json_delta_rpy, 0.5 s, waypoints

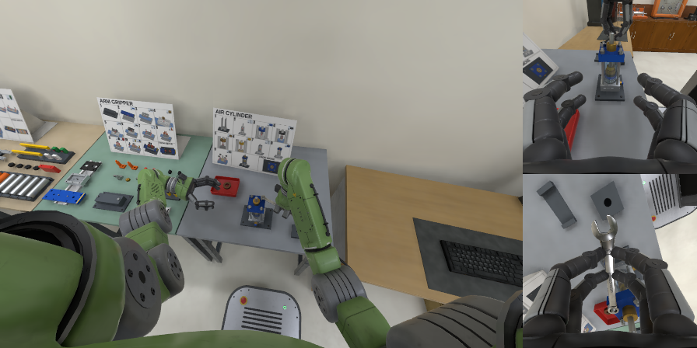R 443 -34 155, 2 0 -100, -90 43 -1, 4, tips 18 -11 146, 18 9 145, -18 10 145, -18 -9 145. L 462 258 159, 0 -97 -26, -100 0 0, 72, tips 18 44 147, 18 -44 147, -18 -43 147, -18 44 146. Base. Camera 110 12 842, 58 8 -81, 14 -99 0

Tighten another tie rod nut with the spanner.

{"right": {"position": {"x": -16.3, "y": 7.4, "z": -2.6}, "rotation": {"roll": 0.4, "pitch": 0.7, "yaw": -7.6}, "grip": 0.00, "thumb": {"thumb_x": 0.5, "thumb_y": 34.4, "thumb_z": -23.0}, "index": {"index_x": 0.0, "index_y": -41.0, "index_z": -32.0}, "middle": {"middle_x": 0.0, "middle_y": -43.3, "middle_z": -34.7}, "ring": {"ring_x": 0.0, "ring_y": 42.5, "ring_z": -34.0}}, "left": {"position": {"x": -1.1, "y": -0.1, "z": 0.6}, "rotation": {"roll": 0.0, "pitch": -0.1, "yaw": 0.0}, "thumb": {"thumb_x": 0.0, "thumb_y": -0.1, "thumb_z": 0.0}, "index": {"index_x": 0.0, "index_y": -0.1, "index_z": 0.0}, "middle": {"middle_x": 0.0, "middle_y": -0.3, "middle_z": 0.0}, "ring": {"ring_x": 0.0, "ring_y": -0.4, "ring_z": 0.8}}}
